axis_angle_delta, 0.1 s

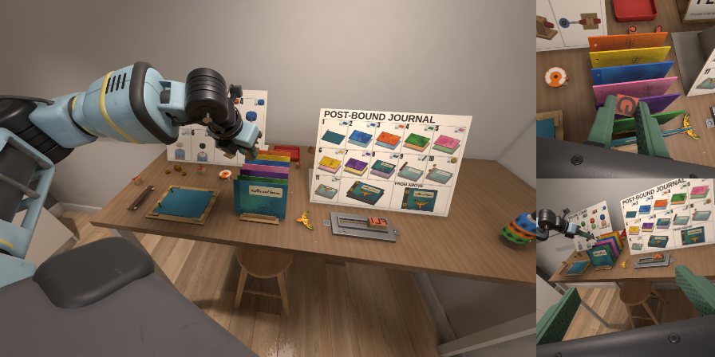R 295 -319 319, 62 73 -28, 71 -68 -21, 110. L 545 309 189, 56 3 -82, 4 -100 -1, 23. Base. Head 30 40. Camera 187 43 463, 67 38 -64, 50 -87 0

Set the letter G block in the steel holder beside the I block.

right position: 0.0 0.0 0.0
left position: 1.4 -6.0 0.9; rotation: -0.01 0.00 -1.00 12.8; gripper: 0.0
base: 0.0 0.0 0.0
head: -0.1 0.0
